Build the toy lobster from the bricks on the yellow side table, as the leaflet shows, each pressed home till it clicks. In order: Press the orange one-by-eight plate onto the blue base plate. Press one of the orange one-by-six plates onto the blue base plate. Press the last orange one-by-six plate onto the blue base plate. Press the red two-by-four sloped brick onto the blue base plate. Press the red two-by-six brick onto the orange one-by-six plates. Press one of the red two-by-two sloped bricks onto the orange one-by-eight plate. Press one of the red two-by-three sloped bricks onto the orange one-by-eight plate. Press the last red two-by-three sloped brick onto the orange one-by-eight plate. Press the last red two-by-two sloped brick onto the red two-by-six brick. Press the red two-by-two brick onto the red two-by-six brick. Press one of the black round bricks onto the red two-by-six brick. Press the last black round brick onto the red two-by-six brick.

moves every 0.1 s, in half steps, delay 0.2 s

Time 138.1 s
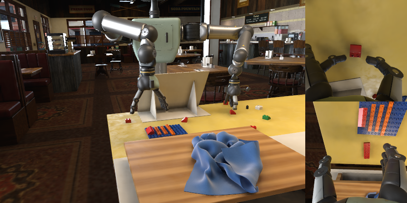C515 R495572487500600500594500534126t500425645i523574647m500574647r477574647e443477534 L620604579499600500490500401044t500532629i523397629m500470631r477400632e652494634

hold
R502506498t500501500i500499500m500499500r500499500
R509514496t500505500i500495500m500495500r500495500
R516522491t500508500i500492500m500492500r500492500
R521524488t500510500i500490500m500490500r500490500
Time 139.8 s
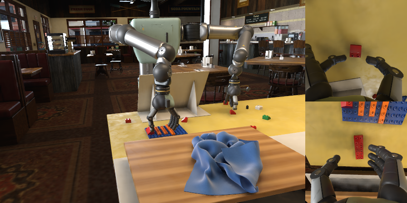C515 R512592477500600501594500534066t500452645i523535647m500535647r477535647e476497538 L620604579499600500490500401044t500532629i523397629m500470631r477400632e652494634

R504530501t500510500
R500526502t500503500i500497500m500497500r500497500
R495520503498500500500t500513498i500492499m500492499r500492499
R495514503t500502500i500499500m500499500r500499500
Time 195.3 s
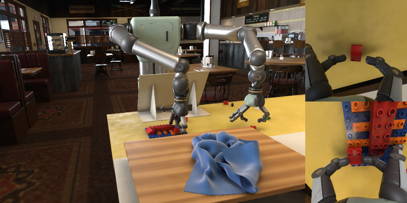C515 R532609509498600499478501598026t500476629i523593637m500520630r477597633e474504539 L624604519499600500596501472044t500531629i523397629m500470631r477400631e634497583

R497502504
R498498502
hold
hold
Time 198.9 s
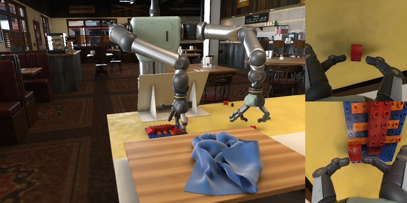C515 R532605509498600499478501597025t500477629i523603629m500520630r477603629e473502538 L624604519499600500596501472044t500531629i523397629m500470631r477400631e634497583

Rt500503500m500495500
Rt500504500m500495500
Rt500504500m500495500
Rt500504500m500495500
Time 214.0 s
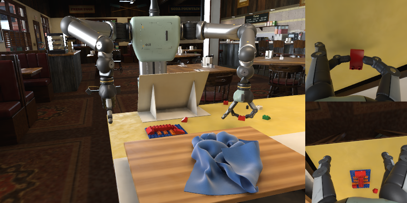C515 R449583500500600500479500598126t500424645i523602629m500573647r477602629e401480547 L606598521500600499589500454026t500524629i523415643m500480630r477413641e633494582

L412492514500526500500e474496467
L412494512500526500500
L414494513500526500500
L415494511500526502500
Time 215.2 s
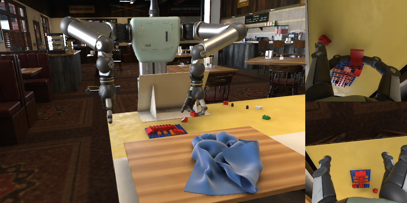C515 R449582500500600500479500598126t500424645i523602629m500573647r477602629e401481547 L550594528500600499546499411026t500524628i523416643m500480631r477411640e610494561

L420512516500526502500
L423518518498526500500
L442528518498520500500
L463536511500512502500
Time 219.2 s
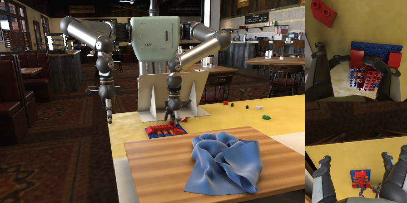C515 R449582500500600500479500598126t500424645i523602629m500573647r477602629e401480547 L527609532499600499523500403026t500524628i523416643m500480631r477411640e590504553

hold
L502502502
L502504502
hold
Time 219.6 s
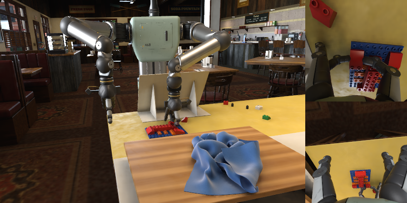C515 R449582500500600500479500598126t500424645i523602629m500573647r477602629e401480547 L527609532499600499523500403026t500524628i523416643m500480630r477411640e589504553

L502498502t500496499m500510496
hold
hold
hold
hold
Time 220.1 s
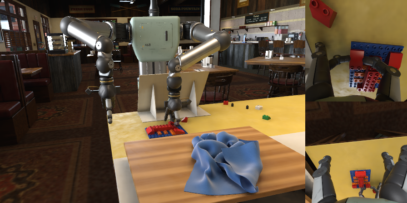C515 R449582500500600500479500598126t500424645i523602629m500573647r477602629e401481547 L527609532499600499523500403026t500524628i523416643m500480630r477411640e589504553

hold
Lt500497499i500496498m500507497
L502498502t500499500i500499499m500502500
Lt500501500i500499500m500499500
hold
Lt500501500i500503502
Lt500501500m500499500
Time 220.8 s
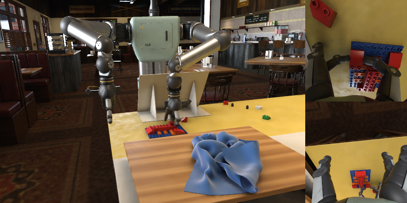C515 R449582500500600500479500598126t500424645i523602629m500573647r477602629e401481547 L527609532499600499523500403029t500525628i523415642m500479631r477411640e589504553

Lt500503500i500498499m500496500r500498498
Lt500503500i500496497
Lt500503500
L500498502t500501501i500492495m500499500r500494496
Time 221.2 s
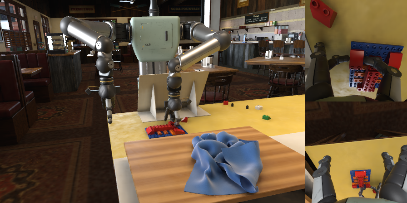C515 R449582500500600500479500598126t500424645i523602629m500573647r477602629e401480547 L527609532499600499523500403033t500527628i523415643m500476631r477411640e589504553

Li500493496r500495497
hold
L502498502t500499500i500494496r500499499
L502496502
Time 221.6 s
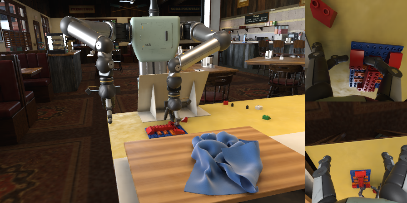C515 R449582500500600500479500598126t500424645i523602629m500573647r477602629e401480547 L527609532499600499523500403035t500528629i523410640m500475631r477405636e589504553

L502494502
L502490502i500495496r500496497
L502486502i500494495
L502484502i500492494
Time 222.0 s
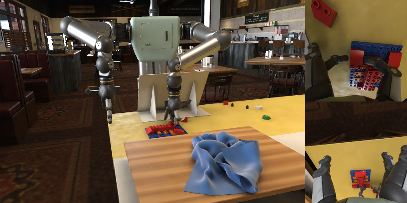C515 R449583500500600500479500598126t500424645i523602629m500573647r477602629e401481547 L527608532499600499523500403035t500527629i523406637m500475631r477408638e590503553

L502484502i500493494r500496496
Li500494494r500496496
hold
Li500498498r500494494
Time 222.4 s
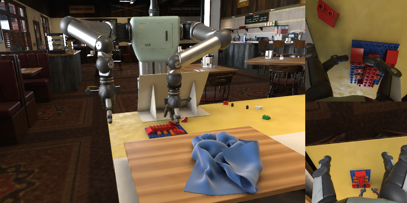C515 R449582500500600500479500598126t500424645i523602629m500573647r477602629e401480547 L527605532499600499523500403035t500527629i523400631m500475631r477404635e590502553

hold
Lt500498501m500502500
L500498500t500495501m500505500
L498498500t500495500m500505500
Lm500505500
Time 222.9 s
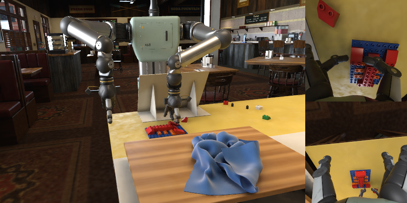C515 R449582500500600500479500598126t500424645i523602629m500573647r477602629e401480547 L527605532499600499523500403032t500526629i523398629m500476631r477402634e590502553

L500498500t500497500m500505500
Lm500505500
Lt500497500m500505500
Lt500496500m500505500
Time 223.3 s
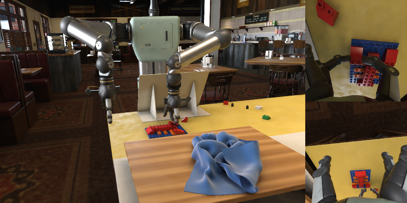C515 R449582500500600500479500598126t500424645i523602629m500573647r477602629e401480547 L526605532499600499523500403022t500522629i523398629m500482631r477402633e590502553

Lm500505500
Lt500496500m500505500
Lt500496499m500505500
Lt500495499m500505500
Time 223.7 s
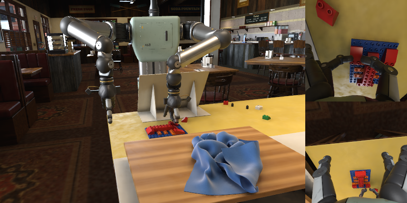C515 R449582500500600500479500598126t500424645i523602629m500573647r477602629e401480547 L526605532499600499523500403013t500519630i523398629m500488631r477402633e590502553

Lm500505500
Lt500496500m500505500
L502502502t500496500m500504500
L502508502t500495500
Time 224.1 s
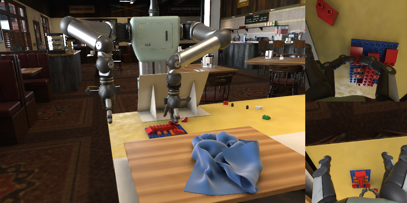C515 R449582500500600500479500598126t500424645i523602629m500573647r477602629e401480547 L526605532499600499523500403003t500514629i523398629m500493631r477402633e590502553

L502512502t500495500
L500512502t500495500
L499514504t500496500
L499518504t500496500
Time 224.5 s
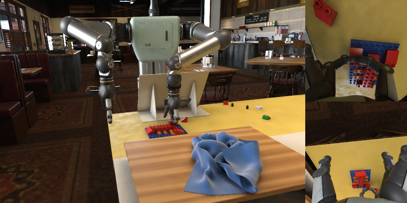C515 R449582500500600500479500598126t500424645i523602629m500573647r477602629e401480547 L526606531499600499523499403000t500510629i523398629m500495630r477402633e589503553

L501518504t500501500m500502499
L501520506t500500499i500502502m500505498r500497497
L501520506t500498499i500505505m500508497r500501500
L501520504i500506505r500503503
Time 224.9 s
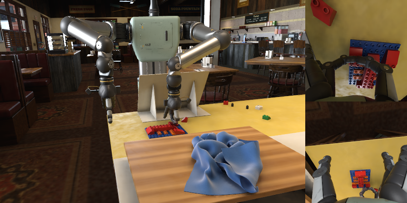C515 R449582500500600500479500598126t500424645i523602629m500573647r477602629e401481547 L526607531498600499523499403000t500509627i523398629m500495628r477402634e589503553

L499518504i500506505r500504503
L499520504i500506505r500504503
Li500507505
L499522504r500504503
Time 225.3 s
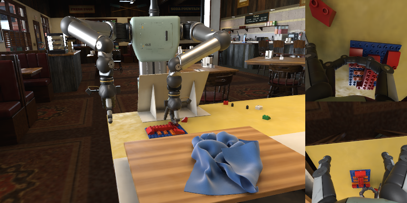C515 R449582500500600500479500598126t500424645i523602629m500573647r477602629e401481547 L526608531498600498523499403000t500509626i523404635m500496627r477407637e589504553

Li500506504
L499522506i500506504r500502501
Li500506504
hold
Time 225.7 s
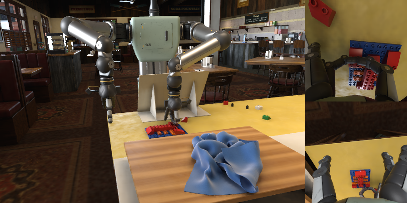C515 R449582500500600500479500598126t500424645i523602629m500573647r477602629e401481547 L526608531498600498523499403000t500509625i523411640m500496627r477411640e590504553

Li500502501
hold
L499524506
Li500501500
hold
Li500502501
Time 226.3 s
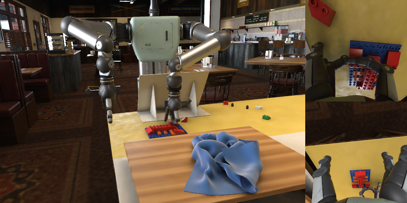C515 R449582500500600500479500598126t500424645i523602629m500573647r477602629e401481547 L526608531498600498523499403000t500509625i523417643m500496626r477416643e590504553

Li500503501
L499518506
L499508506
L499496506i500503501
L499484504
L499472504
L501462504t500496498m500507496
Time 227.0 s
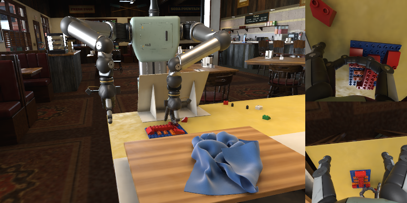C515 R449583500500600500479500598126t500424645i523602629m500573647r477602629e401481547 L526607532499600499523499403000t500509627i523421644m500496629r477416643e590503553

L504470503
L502508502
hold
hold
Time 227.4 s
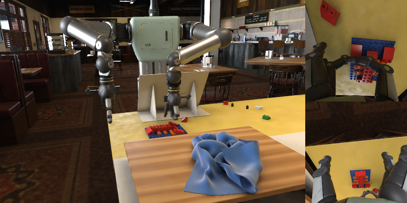C515 R449582500500600500479500598126t500424645i523602629m500573647r477602629e401480547 L526601532499600499523499403000t500509628i523422645m500496630r477416643e590501553

R502498502
hold
L501496504t500497498i500499500m500506496
L503490507500502500500t500504501i500492496m500496499
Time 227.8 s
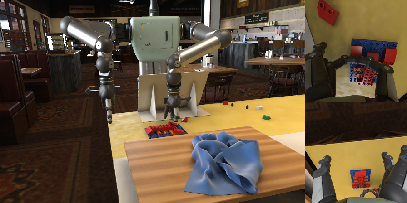C515 R449582500500600500479500598126t500424645i523602629m500573647r477602629e401480547 L526604532499600499523500403000t500509628i523422645m500496630r477416643e590502553

L508484512500506500500t500515502i500486492m500482501r500489493
L518486524500516500500t500522502i500483490m500474501r500483487
L528492534500524500500i500486491
L532496536500526500500i500489492
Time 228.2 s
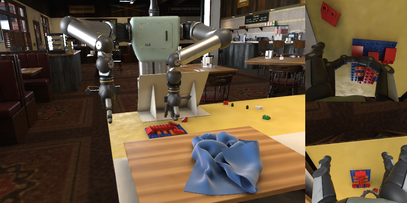C515 R449582500500600500479500598126t500424645i523602629m500573647r477602629e401480547 L527602533499600499519500402009t500516629i523413640m500488630r477413641e593500554

L532498536500526500500i500492493r500493494
L530498536500526500500r500494495
L528496536500526500500r500494495
L528496536500526500500t500501500r500494494
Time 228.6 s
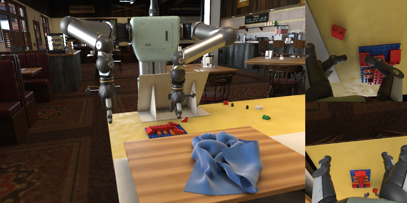C515 R449582500500600500479500598126t500424645i523602629m500573647r477602629e401480547 L534601541499600499500499400042t500531629i523400631m500470631r477403634e600498556

L528496536500526498500r500497497
L528496536500526498500r500498498
L526498533502524500500r500498498
L518508524502516500500
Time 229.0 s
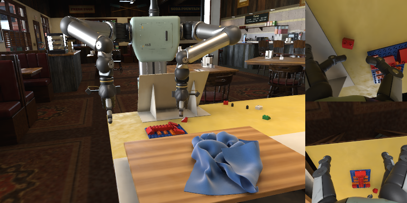C515 R449582500500600500479500598126t500424645i523602629m500573647r477602629e401480547 L540600548499600499480499402044t500532629i523398629m500470631r477400631e606497559

L510518512500508500500r500496497
L505520505
L504514503r500497497
L502506502r500499499
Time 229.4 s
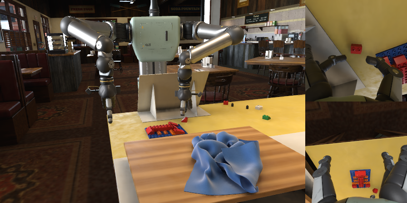C515 R449582500500600500479500598126t500424645i523602629m500573647r477602629e401480547 L543603552499600500469500405044t500532629i523397629m500470631r477399631e608498561

hold
hold
hold
hold
hold
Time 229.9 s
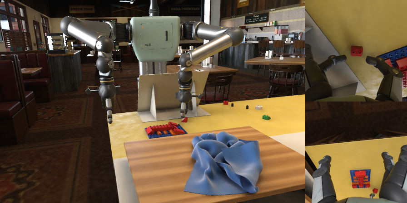C515 R449582500500600500479500598126t500424645i523602629m500573647r477602629e401480547 L543604552499600500470500405044t500532629i523397629m500470631r477397629e608499561

hold
L500500502
hold
L500500502
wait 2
L502504500
L502508500
L502514500500502498500e491502494
L500518500
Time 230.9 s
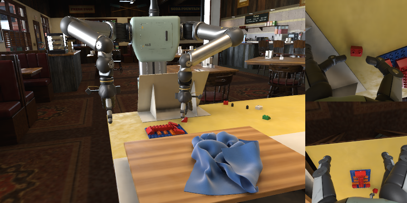C515 R449582500500600500479500598126t500424645i523602629m500573647r477602629e401480547 L543606552499600500470500405044t500532629i523397629m500470631r477397629e608500561

L500520500
L502520502
L502514502
L500506500
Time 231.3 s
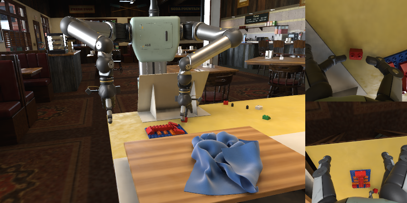C515 R449582500500600500479500598126t500424645i523602629m500573647r477602629e401481547 L543610552500600501469501405044t500532629i523397629m500470631r477397629e606502560

L500502502
hold
hold
hold
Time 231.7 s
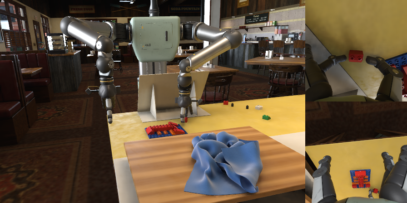C515 R449582500500600500479500598126t500424645i523602629m500573647r477602629e401481547 L543611552500600500469500405044t500532629i523397629m500470631r477397629e606502560

Lt500495500m500503500
Lt500493500m500505500
hold
Lm500505500
Lt500497499m500505500
Lm500505500
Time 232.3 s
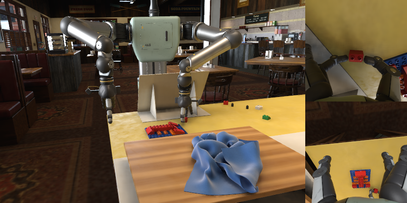C515 R449582500500600500479500598126t500424645i523602629m500573647r477602629e401481547 L543611552500600500469500405033t500526629i523397629m500475631r477397629e606502560

Lt500498499m500505500
Lt500502500m500501500
Lt500498498i500502502m500506497r500503502
Lt500494497i500504503m500511494r500506505
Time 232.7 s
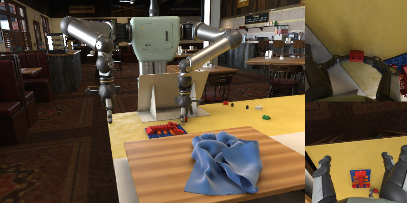C515 R449582500500600500479500598126t500424645i523602629m500573647r477602629e401481547 L543611552500600500469500405029t500525629i523397629m500478631r477397629e606502560

Lt500491496i500506505m500514493r500506505
Li500506505r500506505
Lt500490496i500506505m500514494r500506505
Li500506505r500507505
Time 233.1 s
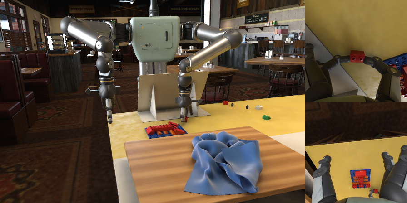C515 R449582500500600500479500598126t500424645i523602629m500573647r477602629e401481547 L543611552500600500469500405026t500524628i523402633m500481629r477403634e606502560

Li500507504r500507505
Li500507504
Li500507504r500507504
L502496498i500507504r500507504
L502490498
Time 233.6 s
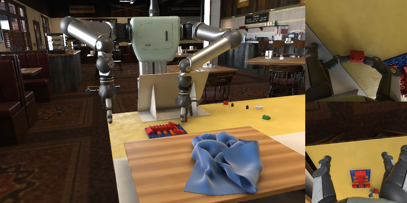C515 R449582500500600500479500598126t500424645i523602629m500573647r477602629e401481547 L543611552500600501469501405026t500524628i523409637m500480630r477408637e606502560

L502484500i500506504r500507504
L502476502t500491497i500505503r500507504
L502470500i500505503r500507504
L502470500i500506503r500506503
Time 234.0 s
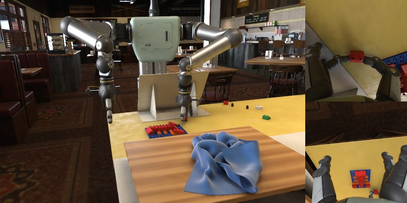C515 R449582500500600500479500598126t500424645i523602629m500573647r477602629e401481547 L543608552500600501469501405026t500524628i523415641m500480630r477415641e607500560

L500474500
L500476498
L502480498
L502484500
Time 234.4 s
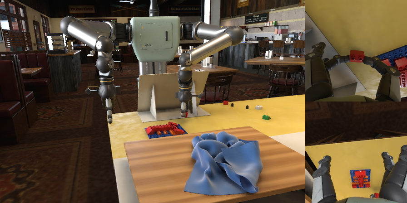C515 R449582500500600500479500598126t500424645i523602629m500573647r477602629e401481547 L543602551500600500469500405026t500524628i523421644m500480630r477421645e608497560

L502490502
hold
hold
hold
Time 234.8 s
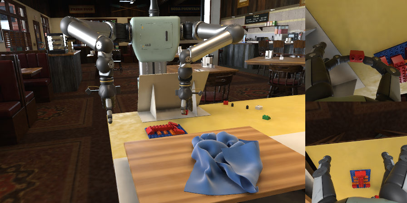C515 R449582500500600500479500598126t500424645i523602629m500573647r477602629e401481547 L544600551500600500469500405026t500524628i523421644m500480630r477421645e608495560

L500484502
L494472497500498500500
L475474481500490500500
L456484463500484500500
L447492456500482500500
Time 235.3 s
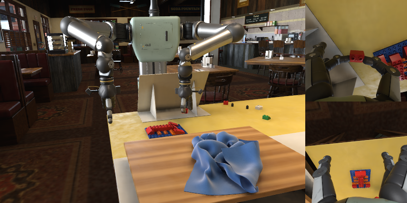C515 R449582500500600500479500598126t500424645i523602629m500573647r477602629e401481547 L543596550500600500470500404026t500524628i523421644m500480630r477421645e606493559

L446494453500480500500
L443494455500478500500e438498474
L443494455498480502500
L445496455498480502500
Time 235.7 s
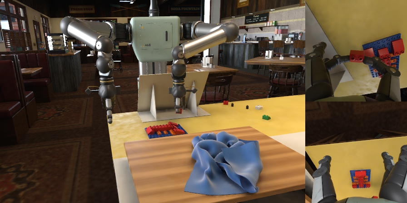C515 R449582500500600500479500598126t500424645i523602629m500573647r477602629e401481547 L531595540500600501485501401026t500524628i523421644m500480630r477421645e594493553

L445498455500480500500
L447502456500480500500
L446504453498480502500
L446504453498480502500
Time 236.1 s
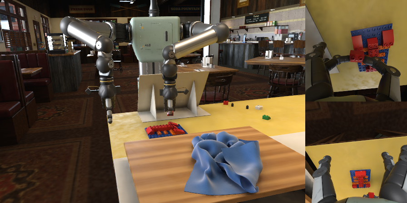C515 R449582500500600500479500598126t500424645i523602629m500573647r477602629e401481547 L518594530500600501500501400026t500524628i523421644m500480630r477421645e581495550

L447504456500480500500e422498492
L452504461500482500500e424488494
L462504466498486500500
L481512482498492502500
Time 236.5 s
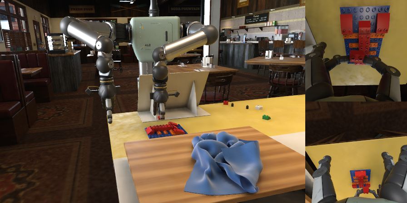C515 R449582500500600500479500598126t500424645i523602629m500573647r477602629e401481547 L506596520500600501515501401026t500524628i523421644m500480630r477421645e565494548

L495518493
L502512498
hold
hold
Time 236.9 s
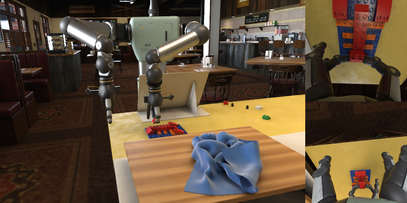C515 R449582500500600500479500598126t500424645i523602629m500573647r477602629e401481547 L502599516499600501520501402026t500524628i523421644m500480630r477421645e561497548

hold
L502502502
L504504501
L504508499500498498500
